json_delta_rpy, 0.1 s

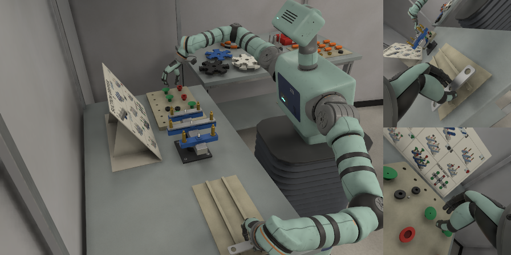R 536 -379 90, 0 0 -100, 99 12 0, 27, tips 13 20 104, 18 60 106, 3 59 105. L 429 479 22, 1 -3 -100, -12 99 -3, 19, tips 13 -24 104, 18 -55 105, 3 -55 105. Base. Camera 656 911 750, -13 -80 -58, -98 18 -3

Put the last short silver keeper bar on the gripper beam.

{"left": {"grip": 0.05}}
